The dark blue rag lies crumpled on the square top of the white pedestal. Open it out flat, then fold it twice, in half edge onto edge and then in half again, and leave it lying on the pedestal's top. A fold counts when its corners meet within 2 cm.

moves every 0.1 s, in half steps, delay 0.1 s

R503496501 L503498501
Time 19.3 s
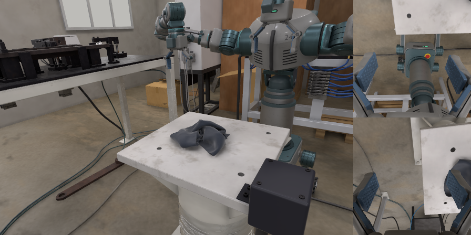C521 R502534475500600501577500437096e488492553 L571516411500600500422499563096e644473380

B501495502
B504482507
B507466513
B510456517
B510454518
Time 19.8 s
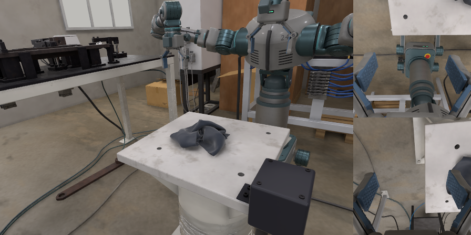C521 R496533475500600501579501439096e481492553 L567516413499600501421498561096e640473384

B509461515
B506475510
hold
hold
hold
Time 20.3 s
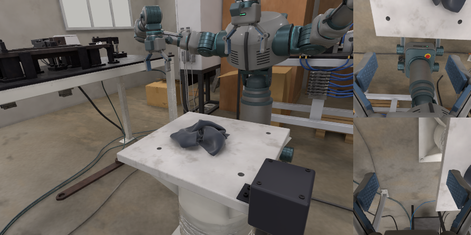C521 R481535479501600500581499442096e463492554 L554516420501600500419501558096e631473392

hold
hold
hold
hold
hold
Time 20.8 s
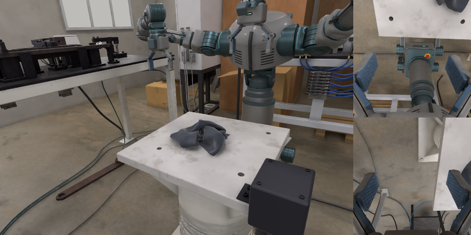C521 R483534477500600501581500442096e464492554 L556516418500600500419499558096e631473392

hold
hold
R508498494500496500460 L504502498500506500460 B500500500
R514502487500490500460 L502508495500512500460
R524508476500482500460 L500518491500522500460
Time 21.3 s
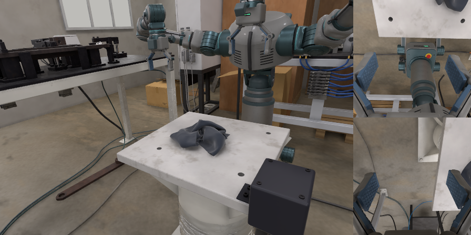C521 R483534477501600501582500443092e464492554 L556516418500600500420500561092e631474392

R532512465500474500460 L500526487500530500460
R537512461500470500461 L501530484500534500463
R538512458498470501500 L501530484501536502500
R538514458498470501500 L501530482501536502500
R540514457498468501500e502488442 L501532482500536500500
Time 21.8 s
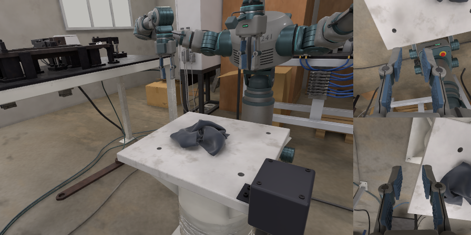C521 R491539467500600501594500466030e463489542 L555524414500600501441499581030e631480389

R538514458500468500500e504488441 L501532484500538500500
R539512460500468500500 L501532484498538501500
R541514459497470499500 L501532484498536501500
R538514458497470499500 L501530484500536500500
R538514458498468501500 L501530482501536502500e499524494
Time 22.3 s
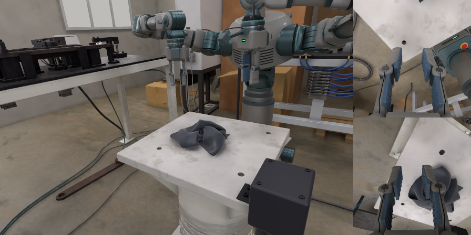C521 R501543455500600500600500494030e464487527 L555534409500600500473500596030e631488386

R539514460500468500500e512500440 L501532482501536502500e502520495
R538514458500470500500e514498441 L501530484500538500500
R538512458498470501500 L500530487500538500500
R539516460498468501500 L500534485498536501500
R537518461497468499500 L498532486498536501500
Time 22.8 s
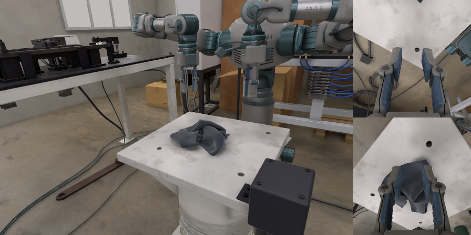C521 R511548444499600501597500524030e467487511 L555543404500600501508499600030e632493385

R531524468497470499500 L494532492498536501500
R527532477498470501500 L491532500498536501500
R519544485499468503500 L486534508498536501500
R515550489496468502500 L483536515499536503500
R512550492496470502500e505526478 L481536515499536503500
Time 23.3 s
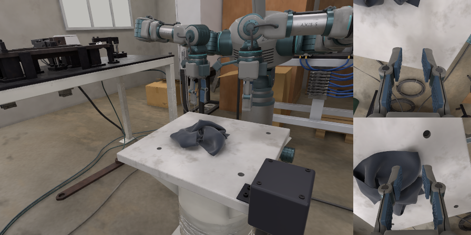C521 R518558436499600500586501552030e470492500 L552553403500600499541501591030e630500384

R511546495499474503500e504522480 L484532514498532501500
R509532496498480501500e504518485 L490522511498524501500
R507520497498486501500 L493514508498516501500
R504506500 L495504504498508501500
hold
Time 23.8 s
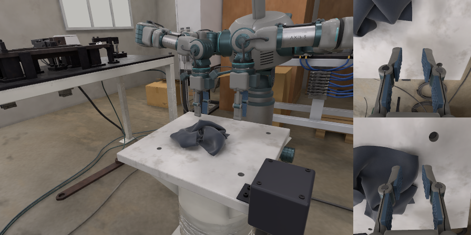C521 R520568435498600498574503567030e471496495 L548561406499600498561502579030e625504384

R501498502
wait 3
R501496502 L502494504
R501494502
hold
L503496501
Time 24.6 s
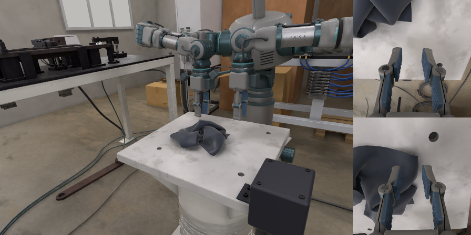C521 R521568435498600498574503567030e471496495 L548560406499600498561502579030e625504384

hold
hold
R502502504
R503512505
R505524506
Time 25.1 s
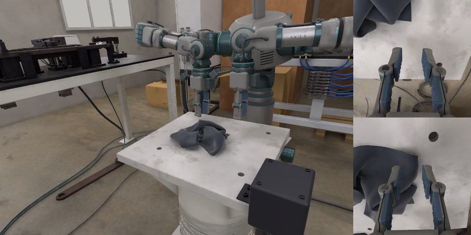C521 R521568435498600498574503567030e471497495 L548560406499600498561502579030e625504384

R507532506
R508532507500498500500
R505528506
R504518505
R503508501
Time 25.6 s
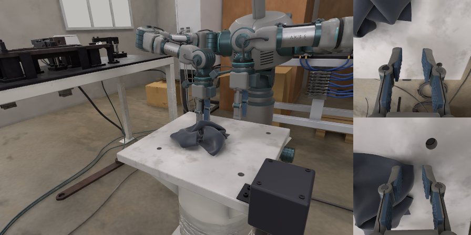C521 R522576436498600498574503568030e471501494 L548560406499600498561502579030e625504384

R501504502
R501502502
R501502502
R501504502
hold
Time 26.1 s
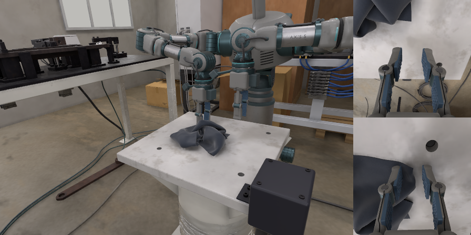C521 R522578436498600498574503568030e471502494 L548560406499600498561502579030e625504384

hold
R497504499502500499470
R494504496
R492504493
R493504494
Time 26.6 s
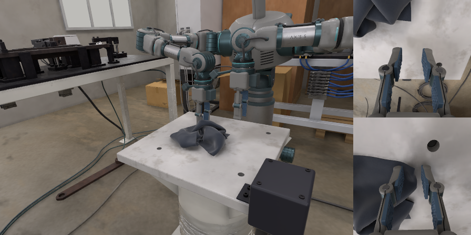C521 R521578436498600499573503568021e471503494 L548560406499600498561502579030e625504384

R494504496
R494502496
hold
hold
hold
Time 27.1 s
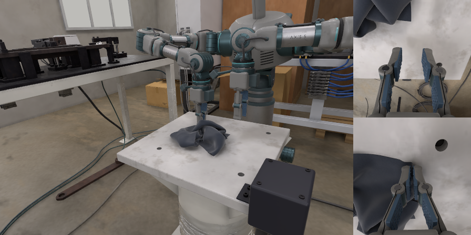C521 R520578434498600499573502568002e471503494 L548560406499600498561502579030e625504384

R498490505
R493474510 L499498503
R487450519499498498500 L496500506
R480434533500494500500 L493506510
R469432547500490500500e479468556 L485514516e478508504
R462438557502486499500e478472567 L477522522e469508505
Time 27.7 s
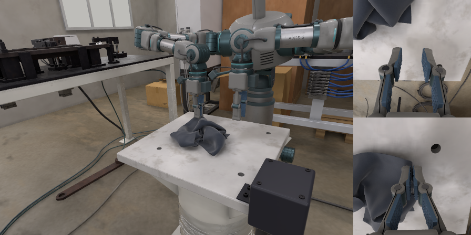C521 R517569438498600498572502569002e468499500 L547561407499600498561502579030e624505384

R460444560504484498500 L473524523
R461448560504484498500 L473524523499502503500
R471462546504488498500 L480520518
R482474528502492499500 L488512512
R493486514
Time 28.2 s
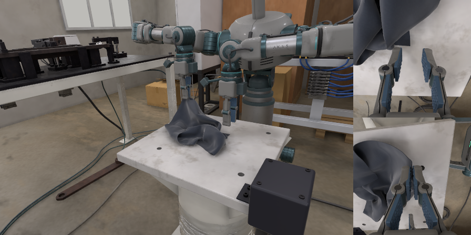C521 R507555452500600499563501578002e463494519 L541568412498600498562503579030e617507385

R500494504
hold
hold
R503496501500498500500
hold
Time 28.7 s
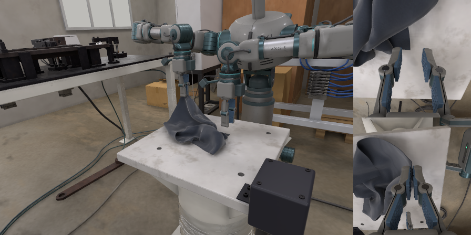C521 R506554454500600499562500579002e463494521 L540568413498600498562503579030e616508386

hold
hold
L503502501
L503514501500498500500
L503526501
L503532501
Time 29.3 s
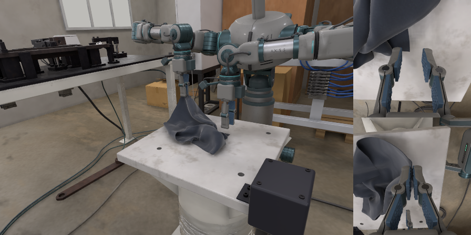C521 R506554454501600499561500579002e463494521 L540571413498600498561503579030e616509386

L504528500500500500500
L504516500
L503506501
L503502501
L503502501
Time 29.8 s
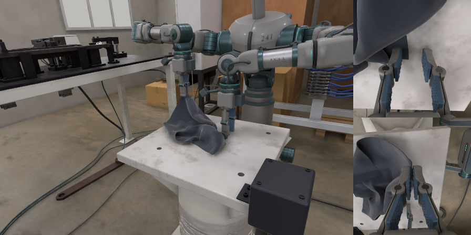C521 R506554454501600499561500579002e463494521 L540577413498600498561503579030e616512385

L503502501
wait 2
R502498499
hold
L511502504
L520502511
L530502517
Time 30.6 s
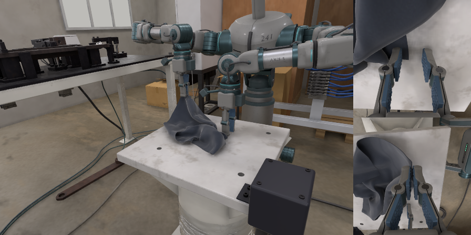C521 R506554454501600499561500579002e463494521 L541577413498600497561503579030e616513385

L535502519
L540502519
L537498518
L528490513
L514478507
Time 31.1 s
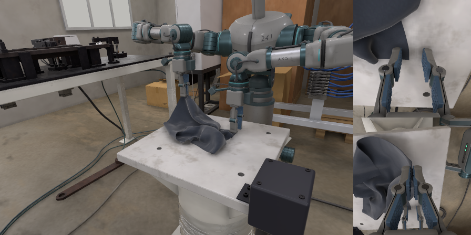C521 R506554454501600499561500579002e463494521 L549577418498600498561503579030e622513384

L494468496
L482464489
L479470488
L482480490
L491488495
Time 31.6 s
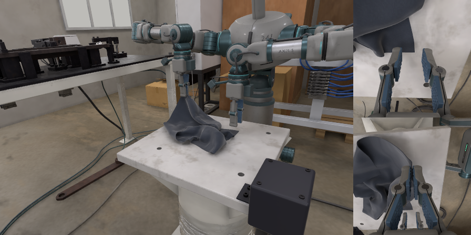C521 R506554454500600499561500579002e463494521 L547570416498600498561503579030e621510384

hold
hold
hold
hold
L503508501500498500500
L504520500500494500500
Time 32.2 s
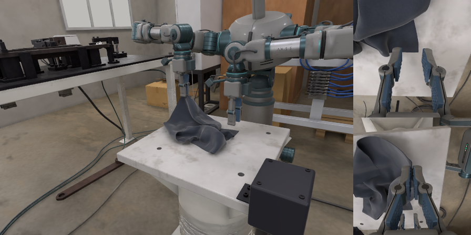C521 R506554454501600499561500579002e463494521 L546569416498600498561503579030e620509384

L506528499500492500500
L506528499500492500500
L504520500
L503510501
L503504501
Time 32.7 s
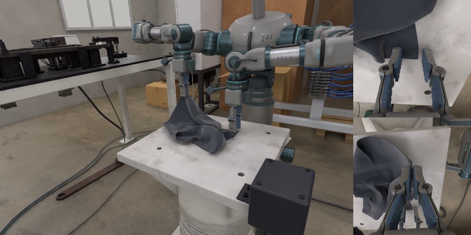C521 R506554454501600499561500579002e463494521 L547576415499600498557502582030e620513384

L501504502
hold
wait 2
L503500501
hold
L503502501
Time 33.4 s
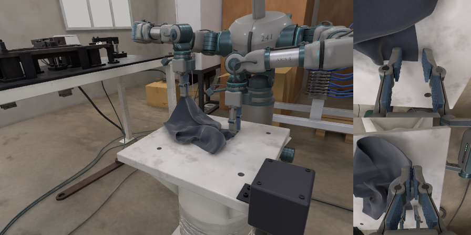C521 R506554454501600499561500579002e463494521 L547577416498600498557503582030e620514384

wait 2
L499502498500498500470
L497502493
L496502491
L497502493
L497502493
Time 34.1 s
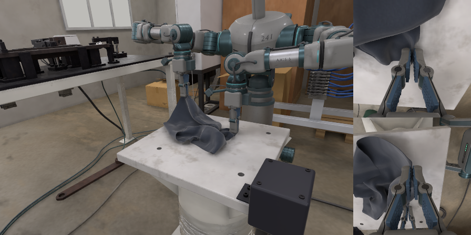C521 R506554454501600499561500579002e463494521 L546577414498600497556503583002e620514384

L497502495
hold
L502502499
L502502499
hold
L502500499
L509488500
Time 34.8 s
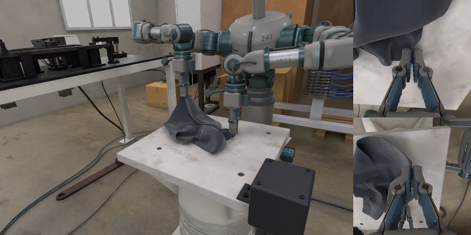C521 R506554454501600499561500579002e463494521 L545577413498600497556503583002e620514384

R503496501 L518470501
R507492506 L531444501500502500500
R514486511 L546426503501502497500
R523480516501498502500 L558416506503502497500e544458495
R529476520501496502500 L564414510503504497500e551456496
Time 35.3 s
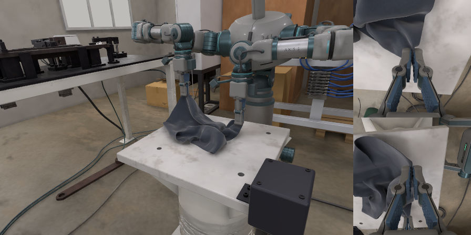C521 R507553455500600499561500579002e463493522 L551567413498600497556503583002e626509383

R531470525503496501500 L566414514503504497500e553456500
R531462525502496499500 L565414516503502497500
R533448529 L560412521503502497500
R532436531502498499500 L556412527
R530422532e510460513 L552412531
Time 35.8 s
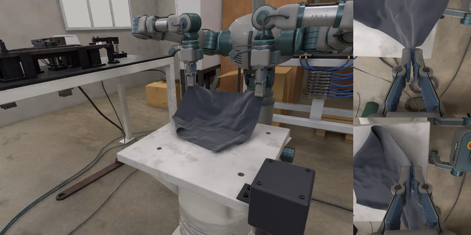C521 R515544461500600500559500581002e464488523 L568544417499600499559501581002e640497384

R531414534e515454513 L549412535
R530410537e516456515 L550410537
R530410537e517458512 L550408537
R532416536e519462507 L547414536
R528420531e519464507 L544420533
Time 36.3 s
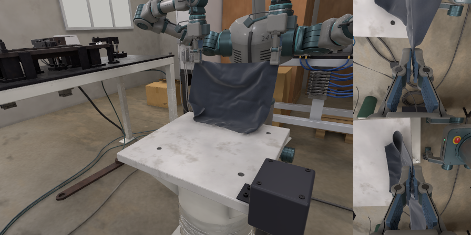C521 R523522470500600500559500581002e468476527 L581521426499600500559501581002e648485387

R520438524 L534438526
R514460516 L521458517
R508482507 L509480509
R503492503 L503492503
hold
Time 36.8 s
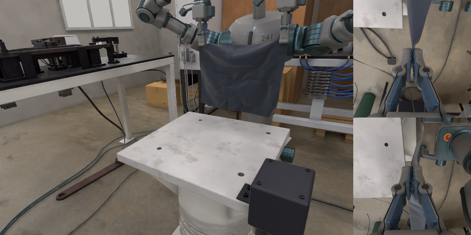C521 R528508476500600500559500581002e471469529 L588507432500600500559500581002e651478390

hold
hold
hold
hold
R500512500 L501514502
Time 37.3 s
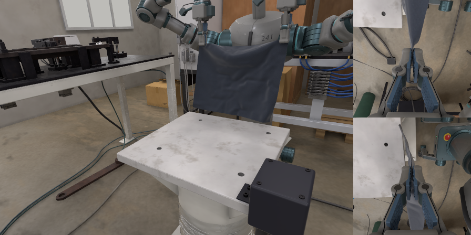C521 R528508476500600500559500581002e471469529 L589507432500600500559500581002e651478390

R499532498 L500532500
R497560495 L500560496e510530489
R498584492 L501582493
R498598492e484540483 L500596491
R497600488e483542482 L498600490
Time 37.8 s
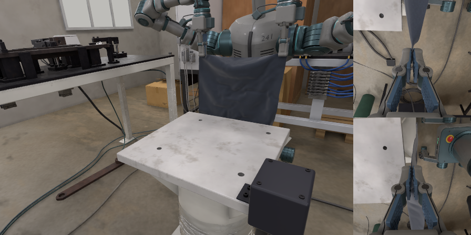C521 R527521474500600501559499581002e469474527 L588520430501600500559499581002e653484388

R490598483e483548477 L492598484
R484592474e484552474 L486592475
R476586463e487550473 L477586464
R466582450e489548472 L465580452
R459576444 L459574444
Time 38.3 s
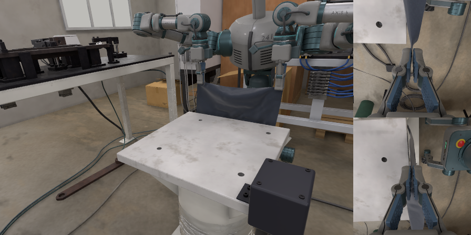C521 R523548468500600501558499581002e465487521 L585547424501600501559499581002e653499384

R457568440 L455568441
R455550435 L453552436499500503500e483526497
R451534432 L450536429
R449520431496500502500 L445520424
R447514428 L443512423
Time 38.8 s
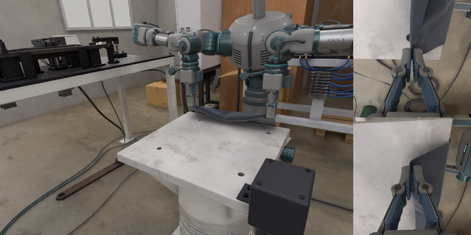C521 R512565451500600501558499581002e464496513 L573564407501600501559499581002e649508383

R445508424e512510459 L441506419
R448506425e514506458 L441506419
R449504427e514514458 L442506421
R446506426e518516452 L441506419
R446506426e520518449 L441508419
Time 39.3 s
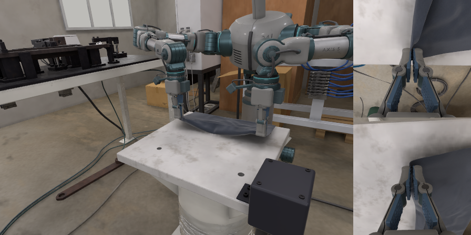C521 R497569432500600501558499581002e467500504 L557568386501600501559498581002e637511382

R450506429e524516447 L443506423
R451508432e527516448 L447508428
R456510439 L454510438
R464514450 L461514450
R470514459 L467514458498500501500
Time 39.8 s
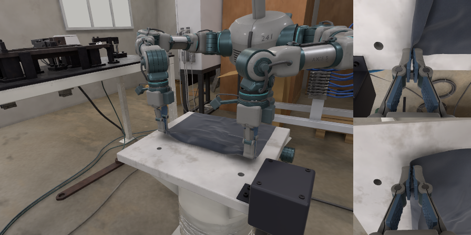C521 R484573413500600501558499581002e473504491 L543572365501600501559498581002e621513384

R478510471 L478508471
R487504482 L485502483
R496498491
R499494498 L500496500
hold
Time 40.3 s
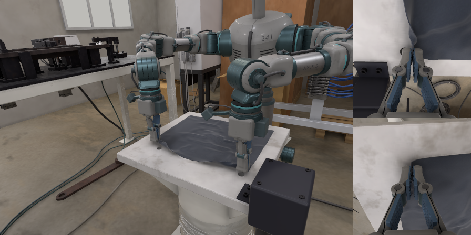C521 R479576405500600501558500581002e476508485 L537575358501600501559499581002e612515387

hold
hold
R501496502500500500516 L501496502500500500516
hold
hold
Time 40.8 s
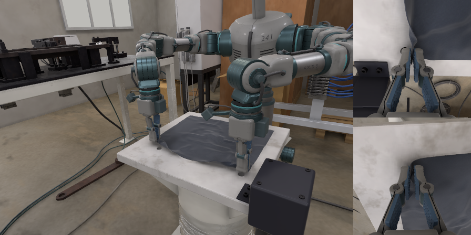C521 R478576405500600500558500581011e476507485 L537575358501600500559499581007e613515386

hold
L501496502
R499496498 L499496498
R495498494 L495496494
R488500488 L493498490
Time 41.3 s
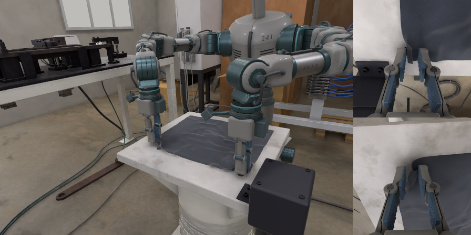C521 R478576405500600500558500581018e477507485 L537575357501600500559499581018e612515387

R482500484 L491500489
R478500481 L491500489
R476500482 L493500490
R481500482 L494500492
R484500485 L494500492
